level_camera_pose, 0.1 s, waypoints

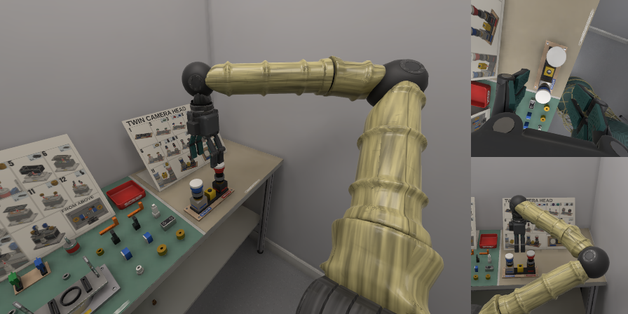R -94 299 504, 0 100 0, 79 0 -61, 79. Base. Head -41 31. Camera 492, 0 51 86, 100 0 0
R477575376500600500579500439079 B500500500 E500500

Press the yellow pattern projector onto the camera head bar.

R477568376501600500579499439079
